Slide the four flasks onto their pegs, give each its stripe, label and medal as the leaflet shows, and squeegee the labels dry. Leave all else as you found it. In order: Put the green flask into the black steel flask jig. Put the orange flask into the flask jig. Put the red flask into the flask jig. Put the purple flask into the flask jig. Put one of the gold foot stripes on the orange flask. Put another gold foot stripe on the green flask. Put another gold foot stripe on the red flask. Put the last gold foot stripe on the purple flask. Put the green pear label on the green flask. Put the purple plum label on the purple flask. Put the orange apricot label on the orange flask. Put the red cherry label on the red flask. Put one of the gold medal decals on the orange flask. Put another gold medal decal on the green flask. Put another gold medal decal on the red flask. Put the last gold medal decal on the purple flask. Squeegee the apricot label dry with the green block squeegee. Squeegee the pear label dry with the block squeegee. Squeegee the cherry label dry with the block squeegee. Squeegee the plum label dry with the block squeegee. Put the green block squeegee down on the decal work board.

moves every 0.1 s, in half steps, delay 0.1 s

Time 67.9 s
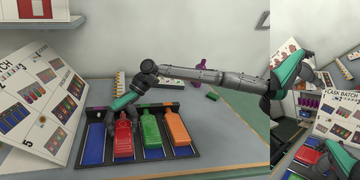C537 R493592314507588453401501487052t514513624i521580625m504580625r488580621l473578609e583540299 L469487349498598521510521403096t515512623i521394624m504394625r487393622l472396602e419491267 E494529

R498504500
R500504500
R500504500
R500502500
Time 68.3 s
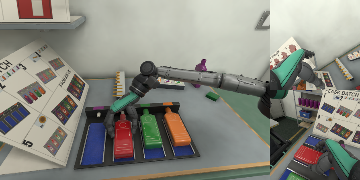C537 R493593314507588453401500486052t514513624i521580625m504580625r488580621l473578609e583541299 L469487349498598521510521403096t515512623i521394624m504394625r487393622l472396602e419491267 E494529

hold
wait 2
R500500502
R500500504
R500498506
